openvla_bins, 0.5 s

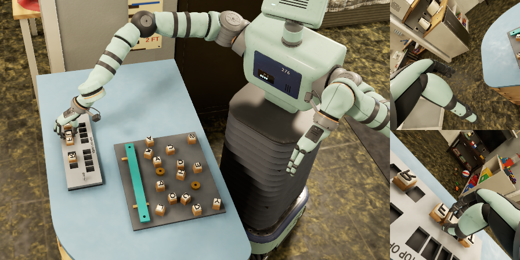R -439 16 1703, -7 69 72, -96 16 -25, 20, tips 14 22 104, 19 55 105, 2 55 105. L 278 81 1302, -8 69 72, 63 -53 57, 81, tips 13 10 103, 18 -89 104, 3 -90 105. Base. Camera 1308, 8 -69 -72

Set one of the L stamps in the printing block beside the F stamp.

128 129 129 128 128 128 17 128 128 128 128 128 128 128 128 128 128 128 128 128 128 128 255 128 128 128 128 128 128 128 128 128 128 128 128
